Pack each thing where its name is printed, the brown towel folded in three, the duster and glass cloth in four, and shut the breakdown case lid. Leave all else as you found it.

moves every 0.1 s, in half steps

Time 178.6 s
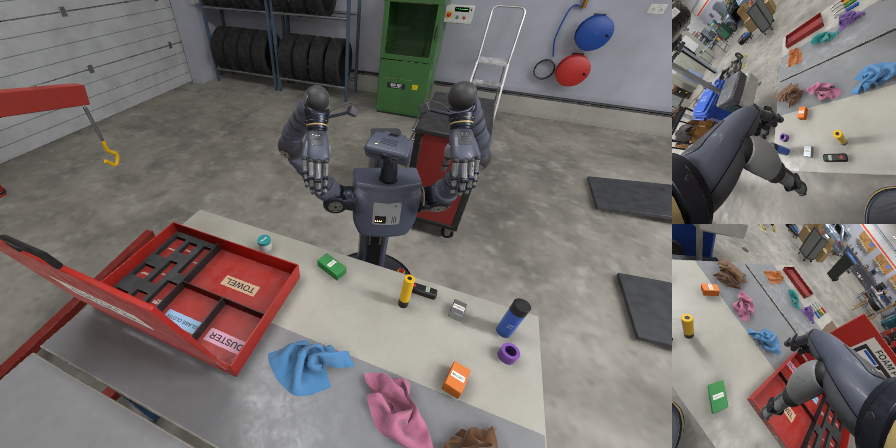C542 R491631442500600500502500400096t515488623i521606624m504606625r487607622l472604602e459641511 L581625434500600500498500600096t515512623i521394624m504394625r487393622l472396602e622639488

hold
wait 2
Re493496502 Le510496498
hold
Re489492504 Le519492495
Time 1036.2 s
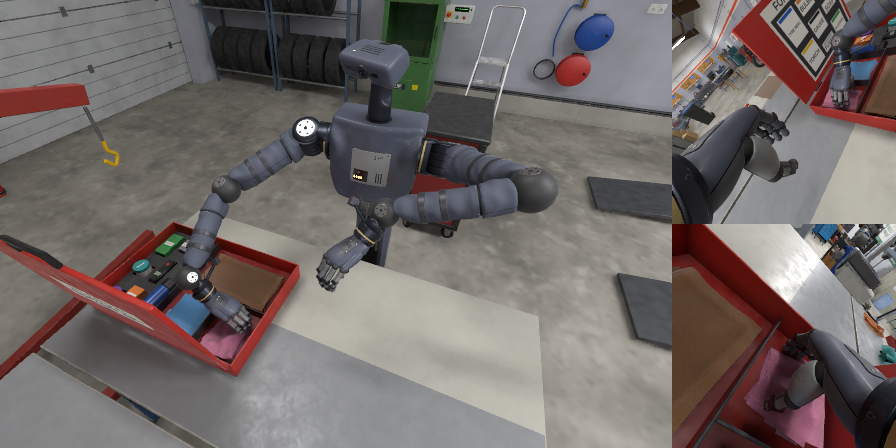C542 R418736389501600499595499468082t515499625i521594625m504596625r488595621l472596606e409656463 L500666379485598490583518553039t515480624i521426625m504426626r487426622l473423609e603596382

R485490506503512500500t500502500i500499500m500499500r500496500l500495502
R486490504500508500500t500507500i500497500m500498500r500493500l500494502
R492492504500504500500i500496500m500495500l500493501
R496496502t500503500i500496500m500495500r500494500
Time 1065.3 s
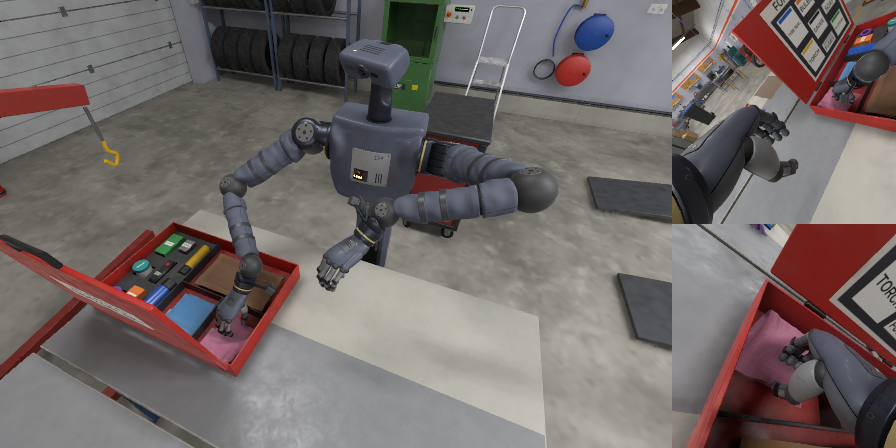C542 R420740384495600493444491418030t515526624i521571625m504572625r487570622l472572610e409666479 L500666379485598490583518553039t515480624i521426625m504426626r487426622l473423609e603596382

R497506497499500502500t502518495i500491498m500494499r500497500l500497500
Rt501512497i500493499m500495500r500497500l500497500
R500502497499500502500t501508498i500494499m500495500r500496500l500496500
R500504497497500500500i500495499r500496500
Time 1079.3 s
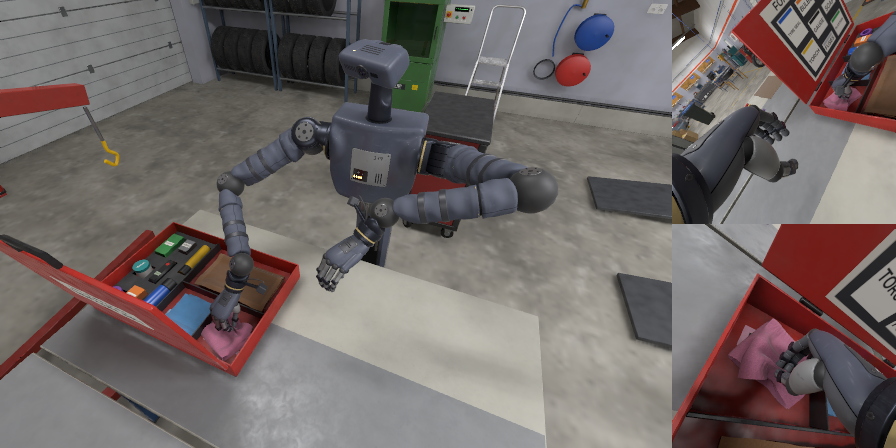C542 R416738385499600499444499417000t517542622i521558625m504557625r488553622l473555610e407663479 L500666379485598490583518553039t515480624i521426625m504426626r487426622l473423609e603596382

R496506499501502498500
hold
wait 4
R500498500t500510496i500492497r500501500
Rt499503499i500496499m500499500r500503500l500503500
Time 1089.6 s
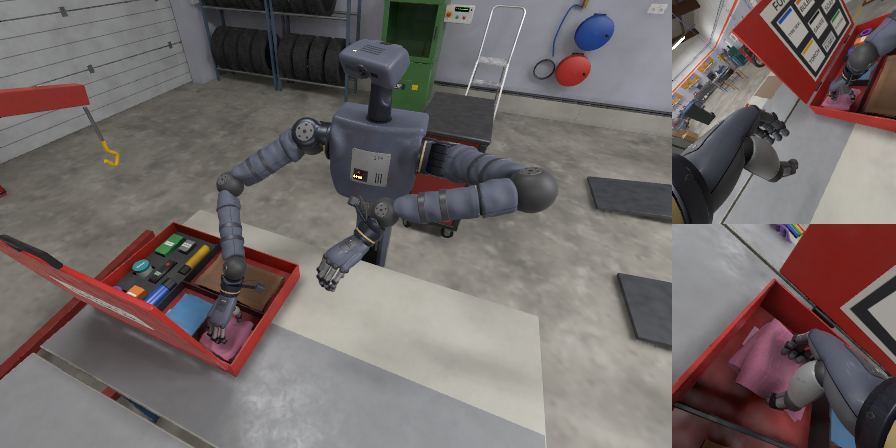C542 R415740381499600499461498408066t515505624i521585625m504586625r487586622l472587609e407662477 L500666379485598490583518553039t515480624i521426625m504426626r487426622l473423609e603596382

Rt500500501
Rt500501501i500500501
Ri500499501r500498500l500499500
Rt500508500i500495500m500499500r500494500l500494500
Rt501515499i500492499m500496500l500495500
R500500500m500497500r500497500l500498500
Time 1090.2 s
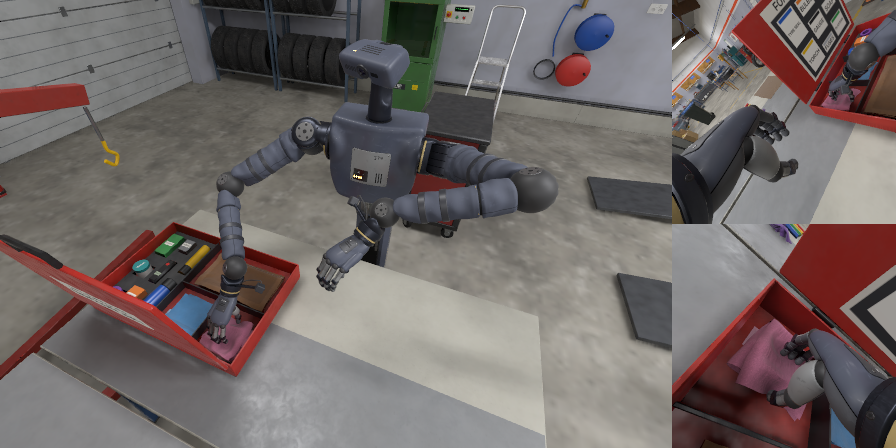C542 R415740381499600499461498408061t515509625i521583626m504586625r487582622l472583609e407662477 L500666379485598490583518553039t515480624i521426625m504426626r487426622l473423609e603596382

R500492500t500502499i500501500m500501500r500503500l500504500
R500482500t500489500i500509500m500506500r500509500l501506500
R500472500t499485500i500512500m500507500r500510500l501507499
R502466501
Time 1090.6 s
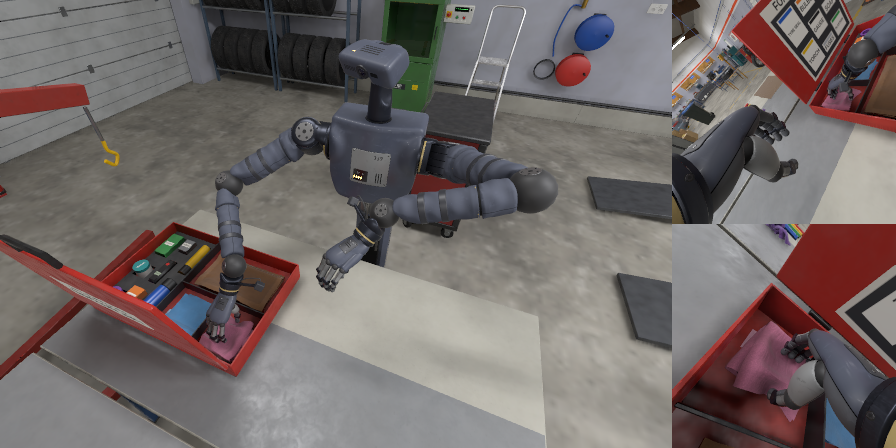C542 R415737381499600499461499408065t515508624i521587625m504589625r487588622l473589609e407661478 L500666379485598491583518553039t515480624i521426625m504426626r487426622l473423609e603596382

R502460501l500503499
R500456500l499502499
R500454500
R499462502
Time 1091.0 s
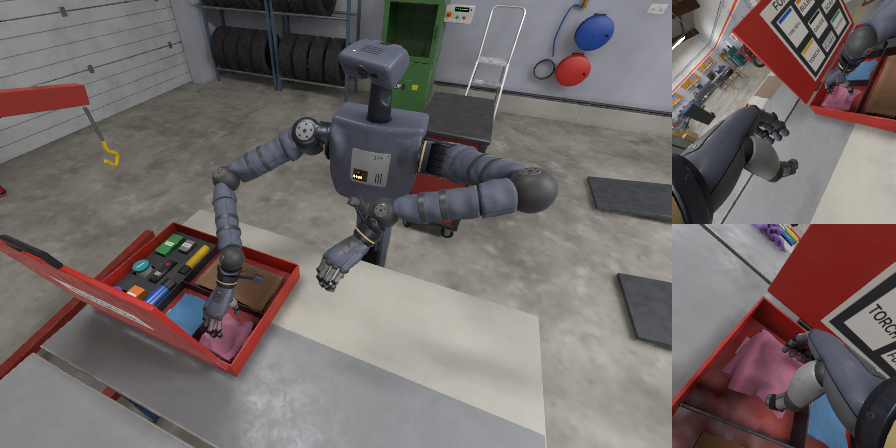C542 R415729381499600499461498408073t515503624i521591625m504591625r487591622l473592608e404657480 L500666379485598490583518553039t515480624i521426625m504426626r487426622l473423609e603596382

R500480500l501499501
Rl501499501
hold
Rl500501500
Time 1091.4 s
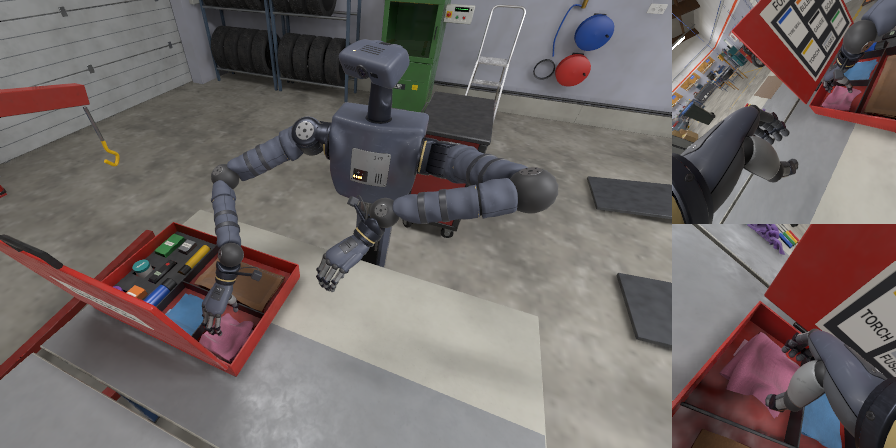C542 R415725381499600499461499408073t515503624i521591625m504591625r487591622l473591609e404656480 L500666379485598490583518553039t515480624i521426625m504426626r487426622l473423609e603596382

R500498500i500499500
R499490502
R496476505497500500500t500502500i500498500m500498500r500498500l499500500
R492460509496500502500
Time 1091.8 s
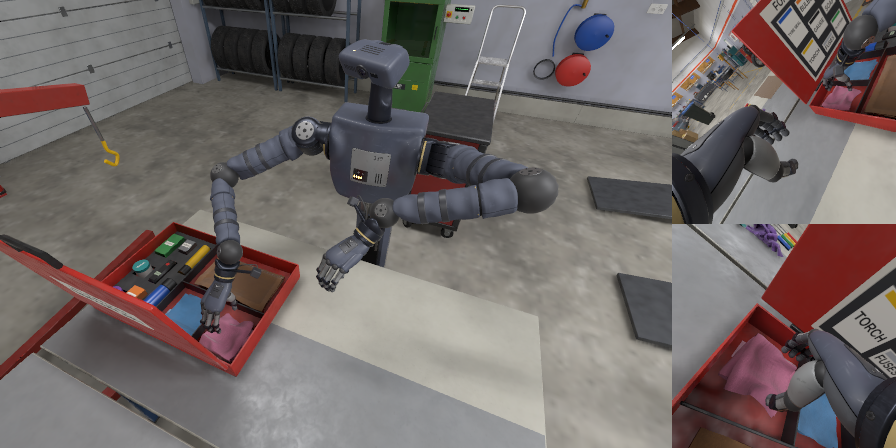C542 R414721382499600498461497408071t515504624i521590625m504590625r487590622l473590609e403655481 L500666378485598491583518553039t515480624i521426625m504426626r487426622l473423609e603596382

R490446512495500503500t500503500i500498500m500499500r500496500l500498501
R489434514493500502500t501509500i500495500m500498500
R487428513493500502500t500502500i500498500m500500501r500496500l500498500
R484424513493498502500t500507500i500495500m500497500e485458529
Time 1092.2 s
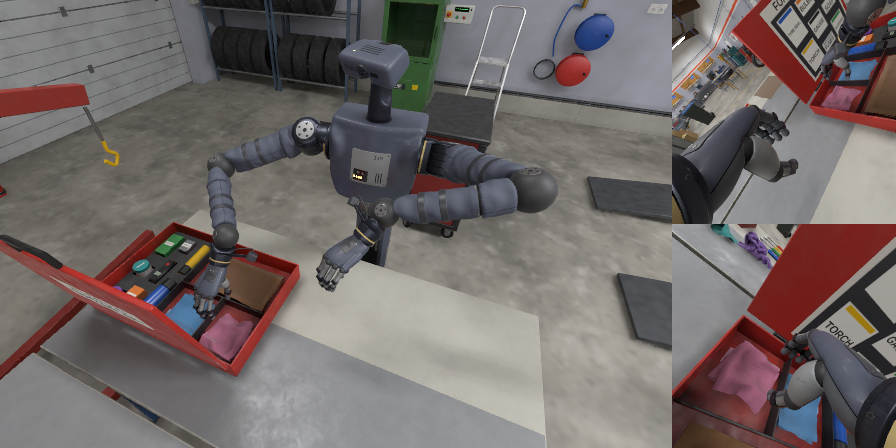C542 R412707384497600493461492408063t515509624i521586625m504589625r487586622l473587609e400649487 L500666379485598490583518553039t515480624i521426625m504426626r487426622l473423609e603596382

R480422512490498502500t500501500i500497500e486456530
R476418511489500504500m500495500r500498500l500498500
R471416507488500506500t500505500i500497500m500499500r500497500l500497500
R467414506488500506500t500501500i500498500m500498500r500498500l500498500
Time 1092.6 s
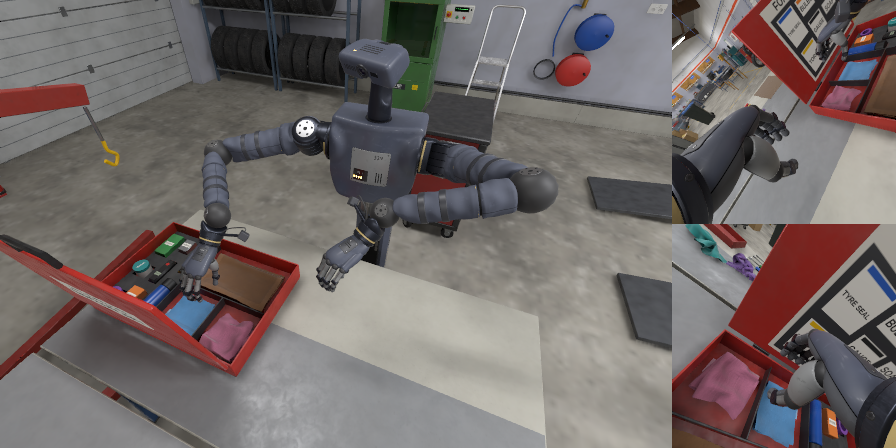C542 R406689386493598484462483409055t515513624i521582625m504585625r487583622l473585609e398640494 L500666379485598490583518553039t515480624i521426625m504426626r487426622l473423609e603596381

R462410505486500504500t500502500i500498500r500497500l500498500
R462410505486500504500t500507500i500495500m500497500
R462410505485500506500t500502500i500498500m500495500r500497500l500497500
R463410504485500506500t500499500m500500501
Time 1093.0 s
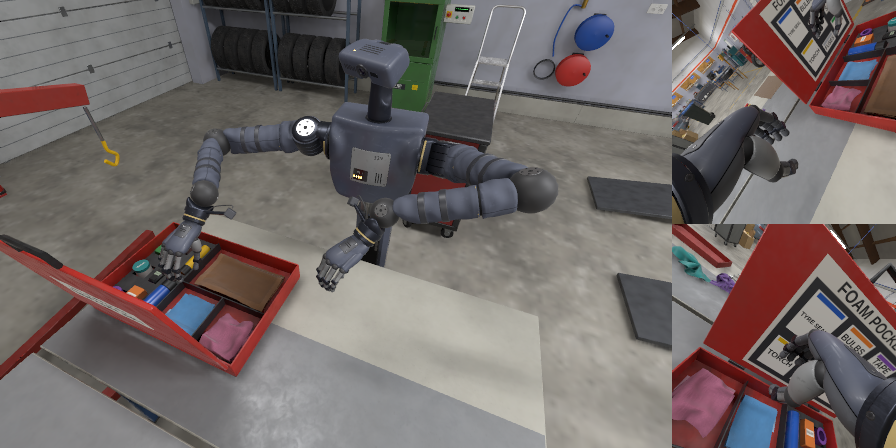C542 R398671387490596475463473411048t515517624i521578625m504582625r487581622l473583609e397633501 L500666379485598490583518553039t515480624i521426625m504426626r487426622l473423609e603596381

R463410504485500506500t500504500i500497500m500499500r500497500l500497500
R461412504485500506500t500501500i500499500m500497500
R461414504485500506500t500502500i500499500m500498500r500497500l500498500
R462416500485500506500t500507499i500496500m500496500
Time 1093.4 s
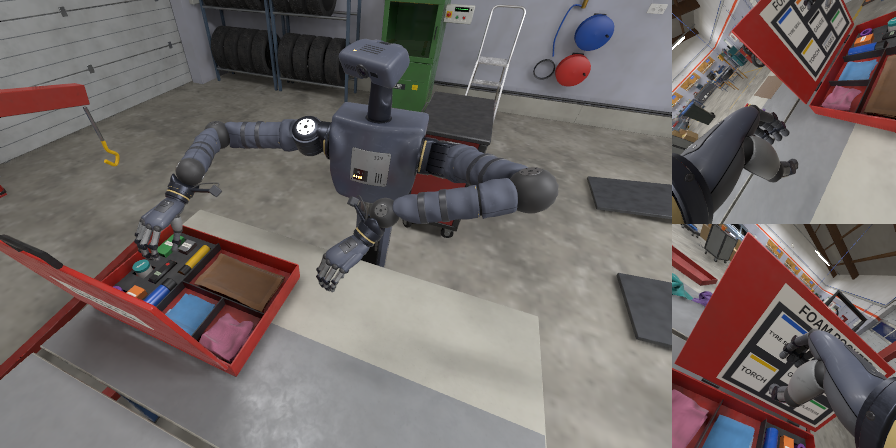C542 R389650388485592463465460416045t515518624i521577625m504579625r487577622l473579609e397629505 L500666379485598490583518553039t515480624i521426625m504426626r487426622l473423609e603596381

R463416495485500506500t500499500i500501500m500499500r500498500l500498500
R462420493485500506500t500504500i500498500m500498500
R463424488484500507500t500498500m500497500r500498500l500498500
R463426485484500507500t500503500m500499500
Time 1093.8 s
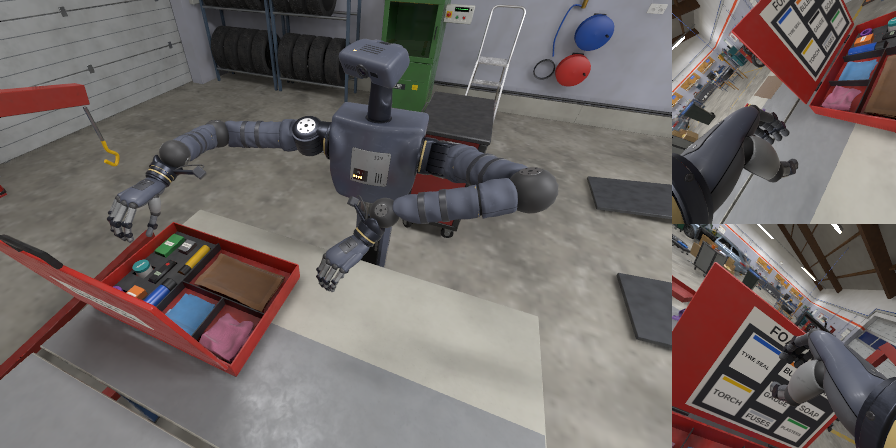C542 R380632385480586452467448421040t515521624i521575625m504576625r488575622l473577609e397627505 L500666379485598490583518553039t515480624i521426625m504426626r487426622l473423609e603596381

R462426487484500507500t500508499i500496500m500498500r500498500l500498500
R462424487484500507500t500501500i500500501
R463426485484502507500t500504500i500497500m500497500r500498500l500498500e497494482
R464426484482500506500t500496501i500499500m500497500
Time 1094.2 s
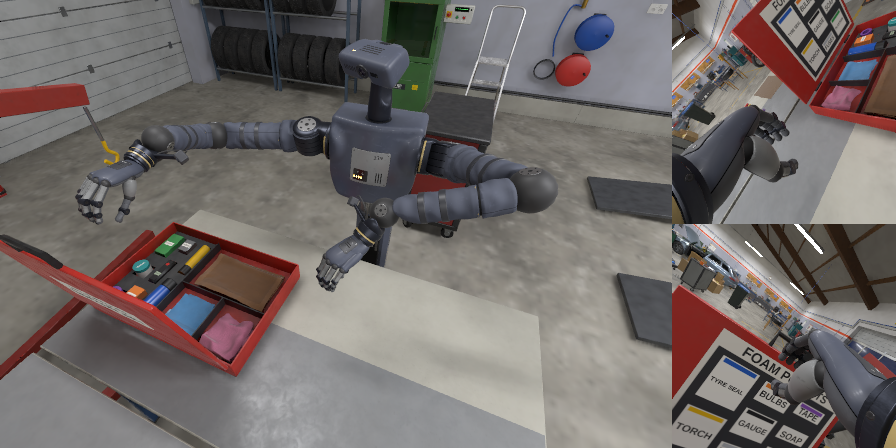C542 R372615382476578442470438428033t515525624i521572625m504574625r488573622l472575609e396627500 L500666379485598490583518553039t515480624i521426625m504426626r487426622l473423609e603596381

R463432483484500507500t500499501i500498500m500499500l500498500
R465446480487500507500t500497500m500498500l500499500
R467458474488502506500
R472472467490502502500
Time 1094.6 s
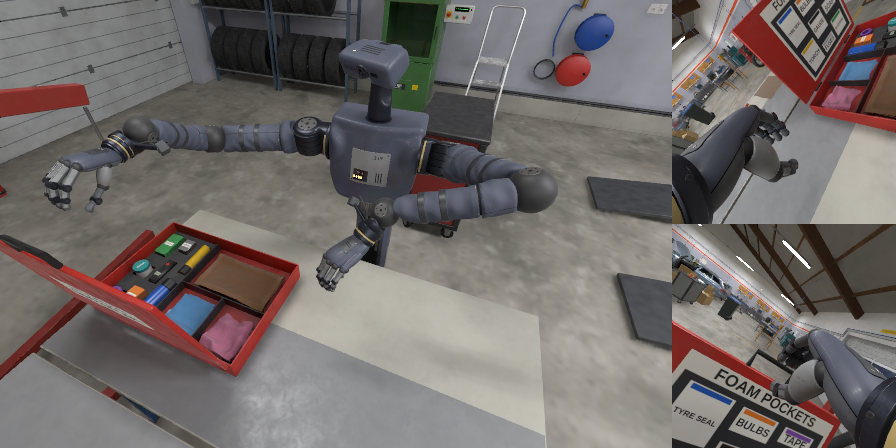C542 R364604376473571435472430434034t515522624i521571626m504572625r488572622l472574609e396626493 L500666379485598490583518553039t515480624i521426625m504426626r487426622l473423609e603596382

R473484463493500502500
R475492461495500503500
R478492464495500503500
R480492468495500503500
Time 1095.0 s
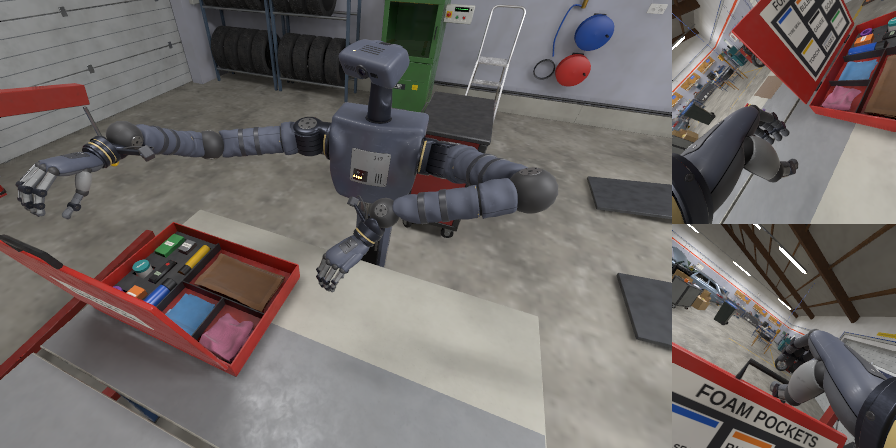C542 R359602368472568433474427437034t515522624i521571626m504571625r488572622l472574609e397627483 L500666378485598490583518553039t515480624i521426625m504426626r487426622l473423609e603596382

R485496475
R490496484497502500500
R495498491
hold
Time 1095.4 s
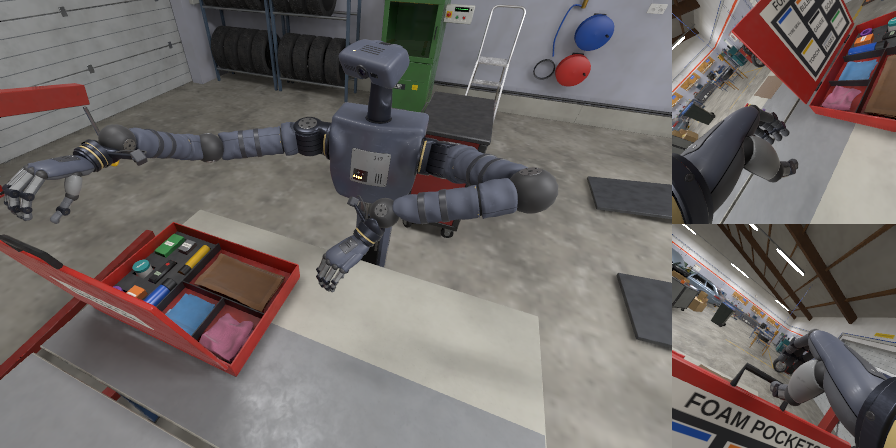C542 R356601365471567432474426438034t515522624i521571626m504571625r488572622l472574609e397627479 L500666378485598490583518553039t515480624i521426625m504426626r487426622l473423609e603596382

hold
hold
R498504496
R494510488
R492516481499498502500
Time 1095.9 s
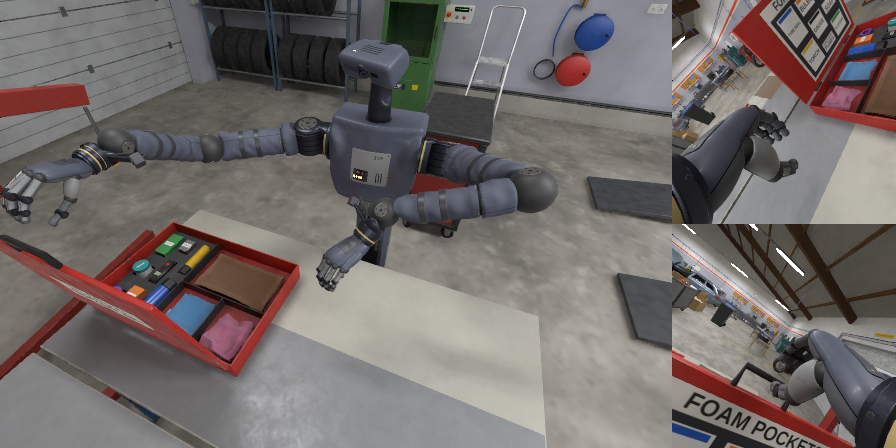C542 R356603363471567432474426438034t515522624i521571626m504571625r488572622l472574609e398627477 L500666379485598490583518553039t515480624i521426625m504426626r487426622l473423609e603596382

R492518478
R492520478
R494518479
R494518482
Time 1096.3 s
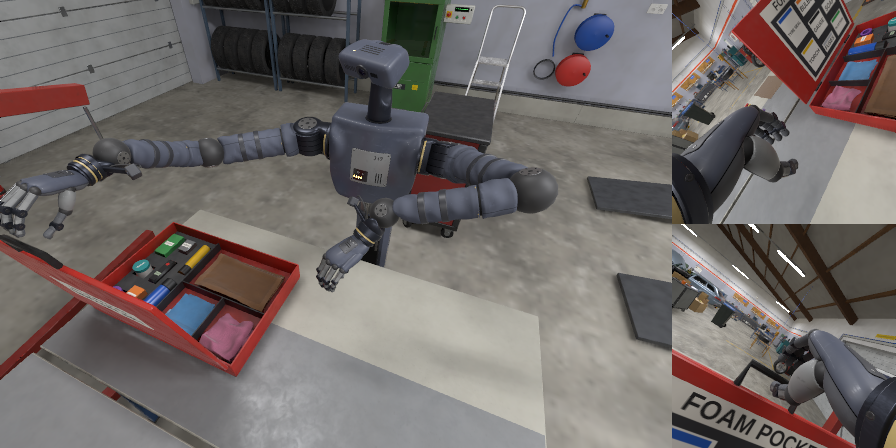C542 R354606359471567431475425438034t515522624i521571626m504571625r488572622l472574609e399628474 L500666378485598490583518553039t515480624i521426625m504426626r487426622l473423609e603596382

R494516485
R494512485
R494510488
R496510489
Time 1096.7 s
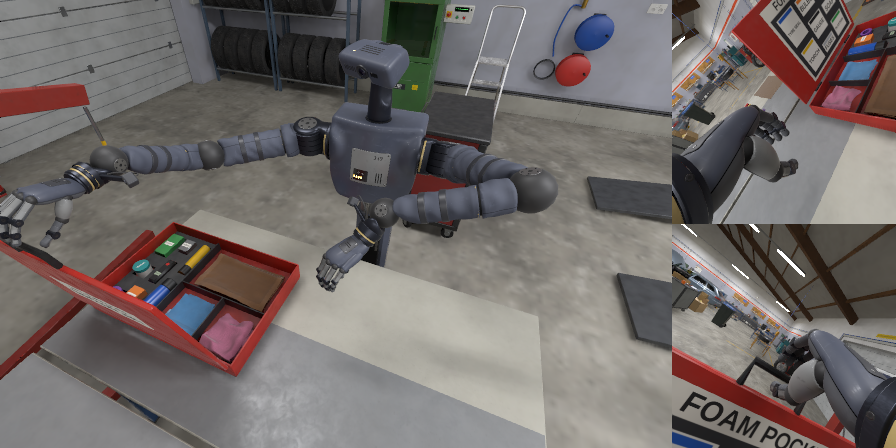C542 R353610355472567431475425438034t515522624i521571626m504571625r488572622l472574609e399629471 L500666379485598490583518553039t515480624i521426625m504426626r487426622l473423609e603596382

R496512489
R496510489
R496510489
R496508492
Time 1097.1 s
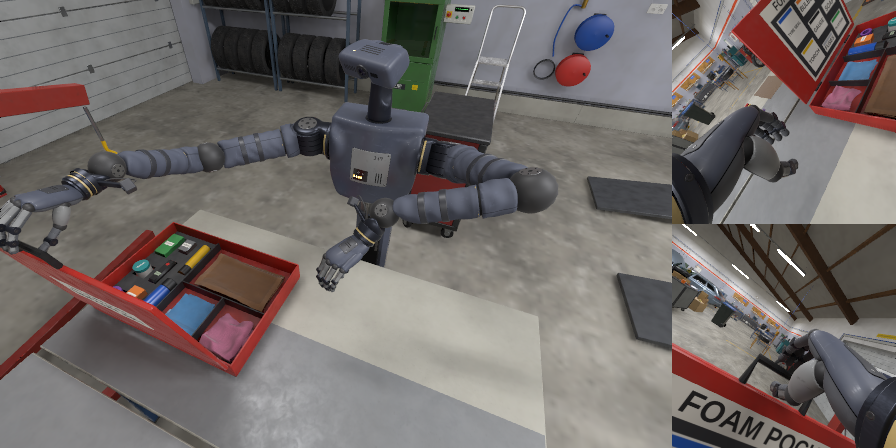C542 R352612353471567431475425438034t515522624i521571626m504571625r488572622l472574609e400630468 L500666379485598490583518553039t515480624i521426625m504426626r487426622l473423609e603596382

R498506493
R498504496
hold
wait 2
Rt500504500i500494500m500495500r500494500l500495500
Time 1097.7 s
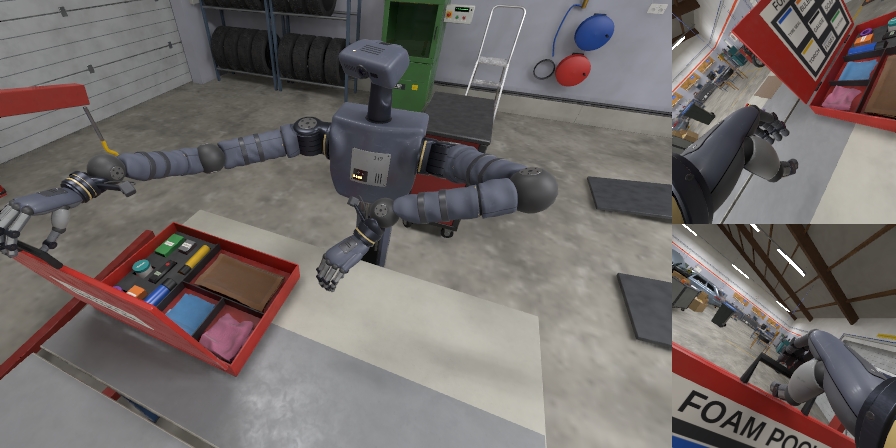C542 R351613352471567431475425438034t515522624i521571626m504571625r488572622l472574609e401630467 L500666379485598490583518553039t515480624i521426625m504426626r487426622l473423609e603596382

hold
Rt500504500i500494500m500495500r500494500l500495500
Rt500504500i500494500m500495500r500494500l500495500
Ri500494500m500495500r500494500l500495500
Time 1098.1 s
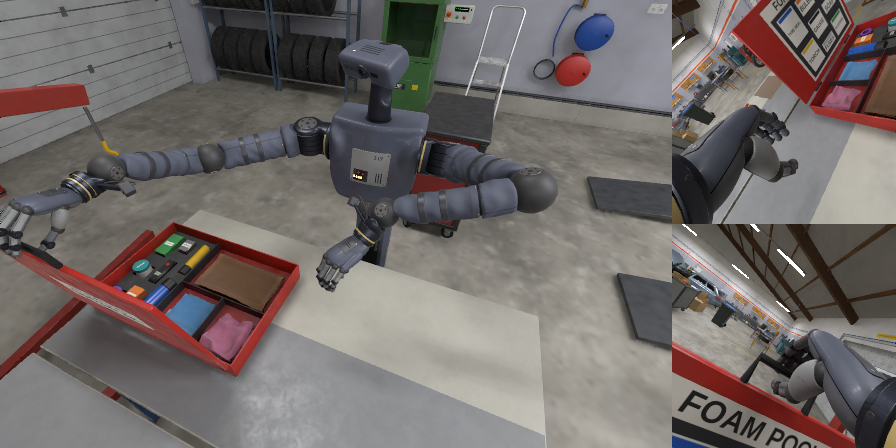C542 R351613352471567431475425438023t515527624i521564626m504565625r488565622l472568609e401630467 L500666379485598490583518553039t515480624i521426625m504426626r487426622l473423609e603596382

Rt500503500i500493500m500495500r500494499l500495500
Rt500504500i500493500m500495500r500494499l500494500
Rt500504500i500493499m500495500r500494500l500494500
Rt500504500i500493499m500495500l500494500
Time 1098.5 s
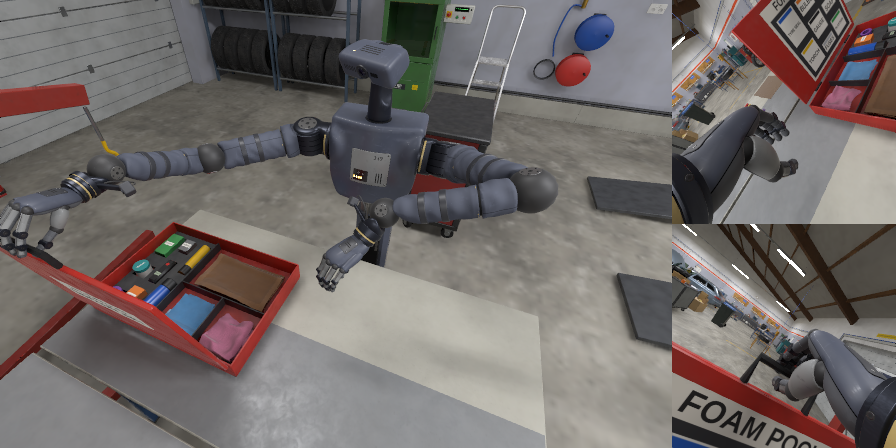C542 R351613352471567431475425438011t515531624i521556626m504559626r487558622l472560609e401630467 L500666379485598490583518553039t515480624i521426625m504426626r487426622l473423609e603596382

Rt500504500i500498499m500495500r500501500l500494500
Rt500504500m500495499l500494500
Rt500504500m500495499
Rm500499500l501500499
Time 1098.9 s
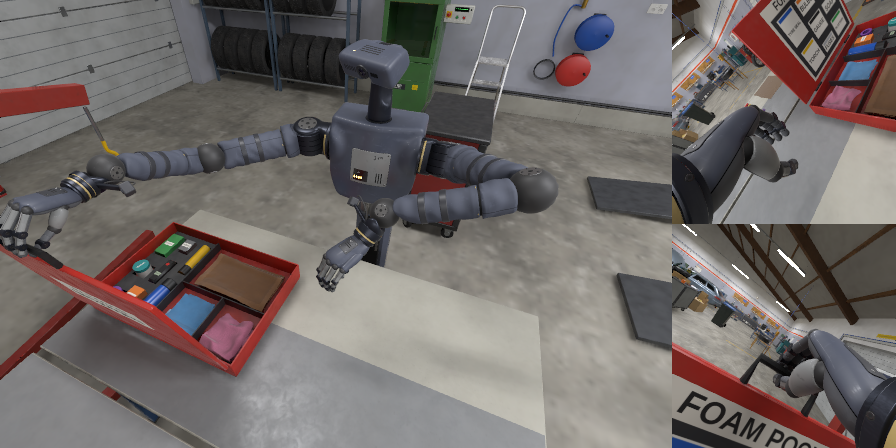C542 R351613352471567431475425438005t515535625i521555625m504554626r487559622l471555610e401630467 L500666378485598490583518553039t515480624i521426625m504426626r487426622l473423609e603596382

Rt500509497i500495498m500498499r500498499l501497499
Rt501518493i499490496m500495497r500497499
Rt502524490i499486494m500493496l501497499
Rr501498499l501496499
Ri499487495r501498499
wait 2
R504498511
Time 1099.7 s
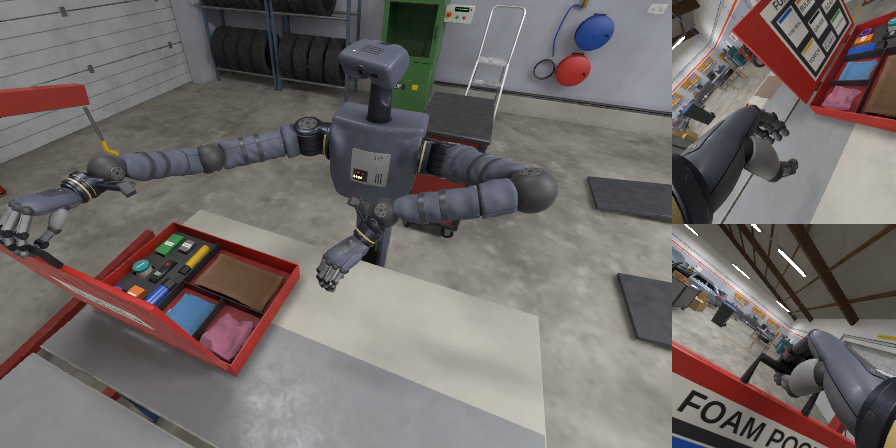C542 R351613352471567431476425438000t515537624i521553625m504552625r488557621l471555610e401630467 L500666378485598491583518553039t515480624i521426625m504426626r487426622l473423609e603596382

R508496522498500496500
R514496534
R516496544495498496500e484500551
R518496545
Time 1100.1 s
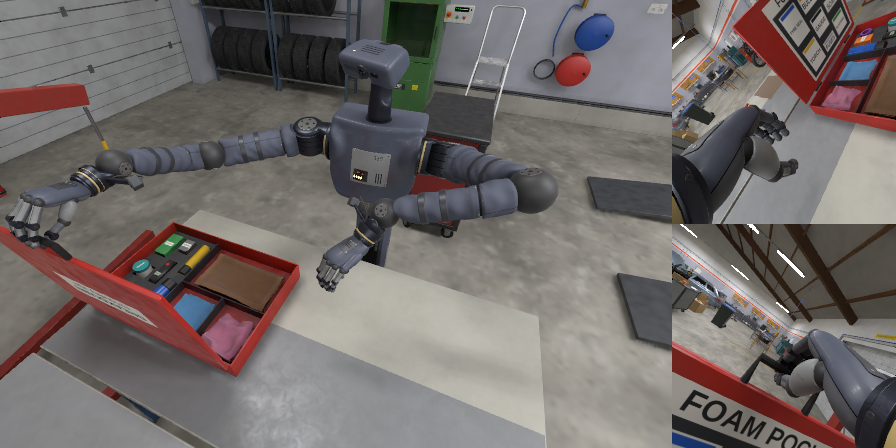C542 R353612357471566431475425439000t515537624i521553625m504552625r488557621l471556610e398630475 L500666378485598491583518553039t515480624i521426625m504426626r487426622l473423609e603596382

R518498545497498497500
R518500545497496497500
R518500545
R518500545497498495500
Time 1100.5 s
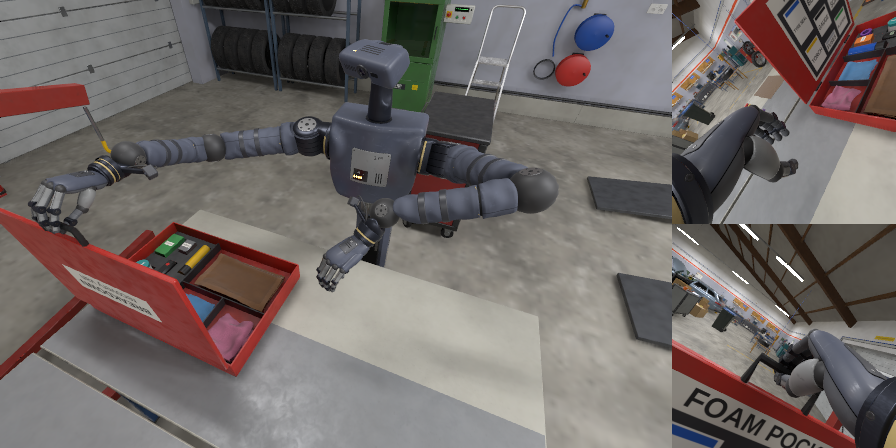C542 R358611368473564428477423440000t515537624i520553625m504552624r488556621l472555610e396631487 L500666378485598491583518553039t515480624i521426625m504426626r487426622l473423609e603596382

R516502544497496495500
R516504544497496497500
R516504544497498497500
R516504544497498497500t503523490i500489495m501497499l501495499
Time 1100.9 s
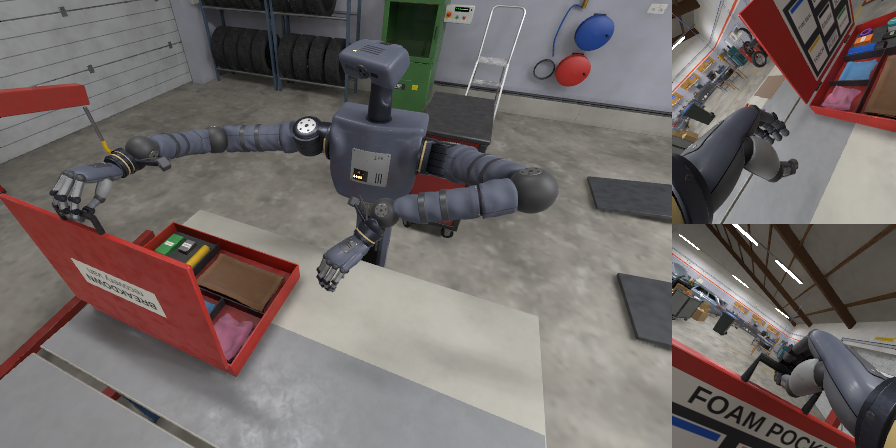C542 R362611377474563426477422442000t515537624i520552625m504551624r488556620l472556610e396629500 L500666379485598491583518553039t515480624i521426625m504426626r487426622l473423609e603596382

R516506547497496497500
R516506547
R518506545495498496500
R517506542495498496500
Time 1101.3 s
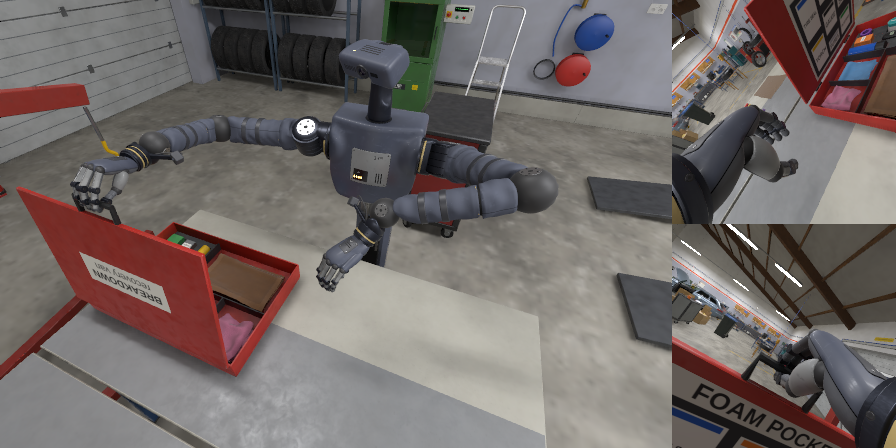C542 R366613387475561425478421443000t516538623i522552624m505550624r488555620l472556610e398624513 L500666379485598491583518553039t515480624i521426625m504426626r487426622l473423609e603596382

R517506542497498497500t502521491m500499500l501493498
R519508544497496497500
R518508545i498490496
R518510545497498497500m500497498
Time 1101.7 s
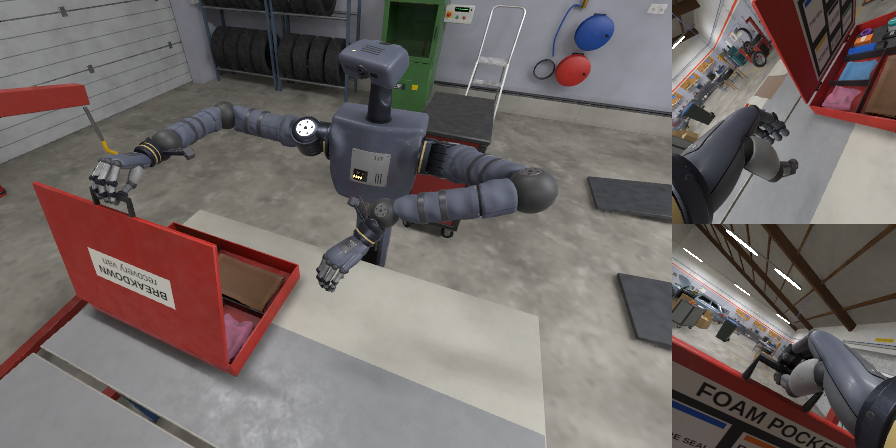C542 R370615396477560423479420444000t516538623i522551624m505549624r488555620l472555610e402618524 L500666378485598491583518553039t515480624i521426625m504426626r487426622l473423609e603596382

R517510542497498497500
R514508534497498497500l502494498
R511504524m500499499
R507500513498500499500t501522491
